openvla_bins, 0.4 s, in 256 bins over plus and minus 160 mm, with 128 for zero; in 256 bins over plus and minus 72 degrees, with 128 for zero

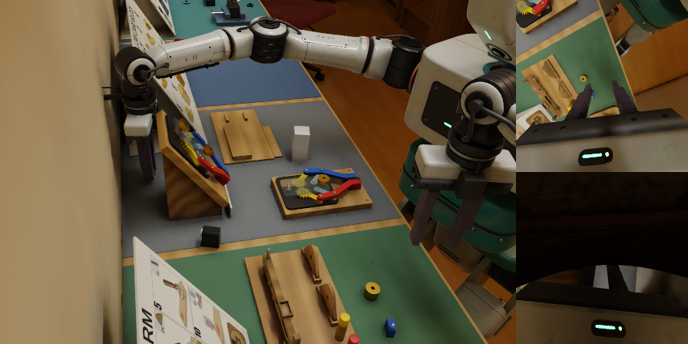R -247 -4 1052, -4 77 64, -4 -64 77, 24. L 286 105 747, -4 77 64, 100 6 -1, 50. Base. Camera 700, 5 -77 -64

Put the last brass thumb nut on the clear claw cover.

128 112 115 128 128 128 0 128 128 128 128 128 128 99 128 128 128
